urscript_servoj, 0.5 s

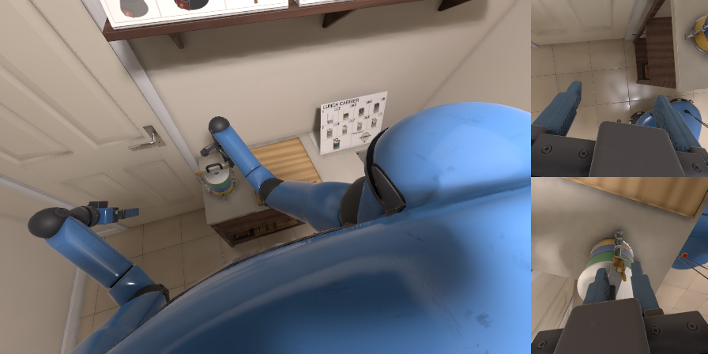R joints -9 30 75 0 -105 85, 603 -127 218, 0 1 -100, -97 -24 0, 30. L joints 22 14 107 20 -103 -43, 549 323 278, 38 -20 -90, -48 -88 0, 94. Torso joints 806. Base. Camera 88 -33 935, 43 -24 -87, -49 -87 0
servoj([-0.1646, 0.5268, 1.3062, 0.0060, -1.8351, 1.4903]) # right
rq_move(173) # right
servoj([0.3785, 0.2415, 1.8749, 0.3462, -1.8050, -0.7431]) # left
rq_move(0) # left
set_torso([0.806])
set_base([0.000, 0.000, 0.0000])

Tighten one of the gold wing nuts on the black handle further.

servoj([-0.1658, 0.5195, 1.2600, 0.0058, -1.7820, 1.4890]) # right
servoj([0.3784, 0.2420, 1.8737, 0.3462, -1.8047, -0.7433]) # left
set_base([0.000, 0.000, -0.0002])
